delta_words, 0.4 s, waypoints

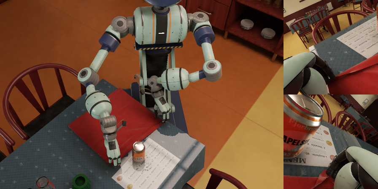R -124 1369 684, -8 100 -5, 27 -3 -96, 30, tips 15 24 124, 24 69 125, 6 69 126, -10 40 66. L 113 1368 940, -11 98 -17, -68 5 73, 30, tips 15 -25 124, 24 -70 126, 7 -69 125, -10 -40 66. Camera 1384, 1 78 63, 100 -1 0

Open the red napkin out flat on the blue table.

R left 1 down 6 near 3 tipaway 1 cw 3 open 6t501495500i500504500m500503500r500500500 L right 2 down 4 near 3 tipaway 1 tipleft 1 open 8t499506501i500497500m499496501r500500499
